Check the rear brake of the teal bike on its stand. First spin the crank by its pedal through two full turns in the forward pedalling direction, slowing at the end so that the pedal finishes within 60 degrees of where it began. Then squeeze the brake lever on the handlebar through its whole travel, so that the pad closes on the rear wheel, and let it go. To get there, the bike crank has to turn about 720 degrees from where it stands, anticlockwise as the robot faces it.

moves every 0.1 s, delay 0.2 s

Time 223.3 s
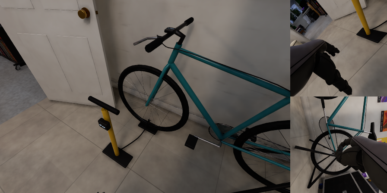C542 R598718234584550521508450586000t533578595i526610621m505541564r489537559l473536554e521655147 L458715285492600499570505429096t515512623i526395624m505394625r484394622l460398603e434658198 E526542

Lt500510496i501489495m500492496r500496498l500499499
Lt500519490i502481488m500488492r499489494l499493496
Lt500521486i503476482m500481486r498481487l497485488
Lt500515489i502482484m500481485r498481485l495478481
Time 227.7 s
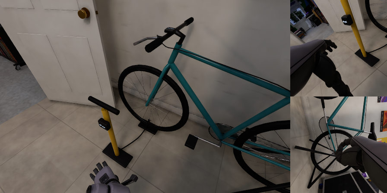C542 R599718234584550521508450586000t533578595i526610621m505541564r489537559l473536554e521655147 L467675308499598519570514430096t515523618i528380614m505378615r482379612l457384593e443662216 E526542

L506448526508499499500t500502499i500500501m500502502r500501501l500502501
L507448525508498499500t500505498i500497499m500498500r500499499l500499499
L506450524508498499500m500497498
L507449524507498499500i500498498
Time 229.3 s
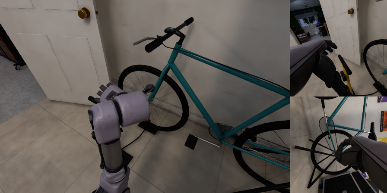C542 R598718234584550521508450586000t533578595i526610621m505541564r489537559l473536554e521655147 L483590349505586551578528444096t515526617i528379614m505379616r482379612l457384593e480630281 E526542

L516450525
L517451525502500499500
L517452526502500498500
L517453529501500497500
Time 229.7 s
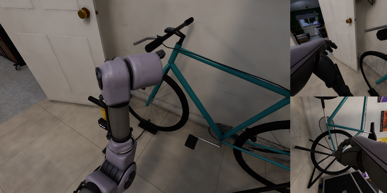C542 R598718234584550521508450586000t533578595i526610621m505541564r489537559l473536554e521655147 L490569360507584553579528446096t515526617i528379614m505379616r482379612l457384593e485611292 E526542

L517453531499500496500
L515459533497499495500
L513466533496499494500
L509478531494499493500
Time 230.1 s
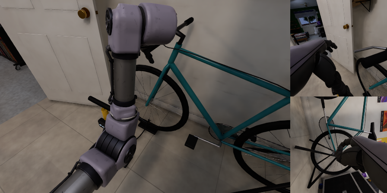C542 R598718234584550521508450586000t533578595i526610621m505541564r489537559l473536554e521655147 L497550372510585552581524446096t515527617i528379614m505379616r482379612l457384593e484586300 E526542

L506487528493498492500
L502496522493497491500
L500502515493498492500
L500504508496499495500
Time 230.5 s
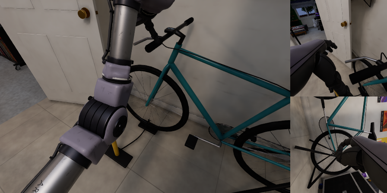C542 R598718234584550521508450586000t533578595i526610621m505541564r489537559l473536554e521655147 L500544383517588544584510447096t515527617i528379614m505379616r482379612l457384593e478564303 E526542

hold
hold
hold
hold
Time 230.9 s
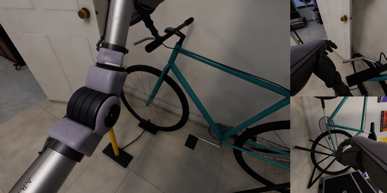C542 R598718234584550521508450586000t533578595i526610621m505541564r489537559l473536554e521655147 L500545385521589541585504448096t515527617i528379614m505379616r482379612l457384593e476560303 E526542

hold
hold
hold
L500500500
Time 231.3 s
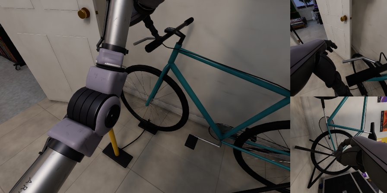C542 R598718234584550521508450586000t533578595i526610621m505541564r489537559l473536554e521655147 L500545385521589541585504448096t515527617i528379614m505379616r482379612l457384593e476561303 E526542

hold
hold
hold
hold
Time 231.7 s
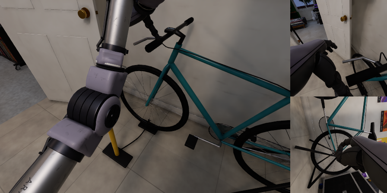C542 R598718234584550521508450586000t533578595i526610621m505541564r489537559l473536554e521655147 L500545385521589541585504448096t515527617i528379614m505379616r482379612l457384593e476561303 E526542

hold
hold
hold
L504507506t500501499m500501501r500501501l500501501
